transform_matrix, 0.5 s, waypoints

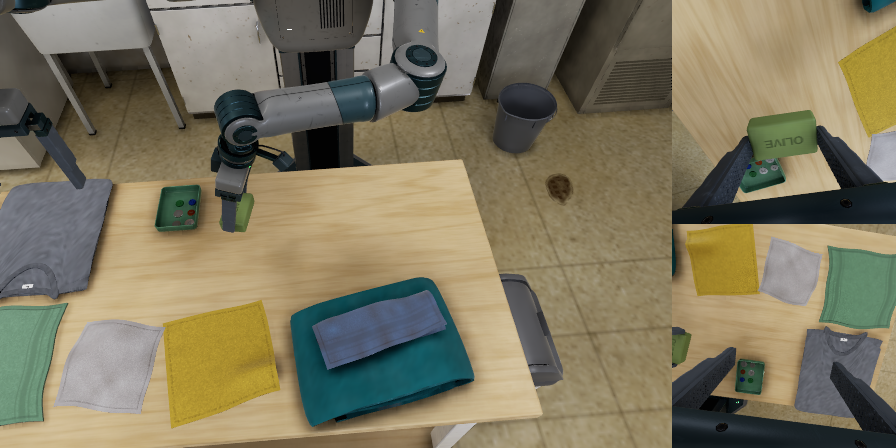R 687 -480 365, 0 0 -100, 0 -100 0, 128. L 613 -202 164, -5 -23 -97, 98 -20 0, 84. Camera 1202 -15 917, -58 2 -82, 7 100 -2
right matrix: 1.000 -0.001 -0.002 0.687 -0.001 -1.000 0.001 -0.480 -0.002 -0.001 -1.000 0.365; gripper: 0.128
left matrix: 0.195 0.980 -0.048 0.613 0.952 -0.201 -0.232 -0.202 -0.237 -0.001 -0.971 0.164; gripper: 0.084

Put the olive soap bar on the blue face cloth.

right matrix: 1.000 -0.001 -0.002 0.687 -0.001 -1.000 0.000 -0.480 -0.002 0.000 -1.000 0.365
left matrix: -0.449 0.886 0.115 0.685 0.861 0.463 -0.210 -0.123 -0.240 0.004 -0.971 0.168; gripper: 0.074
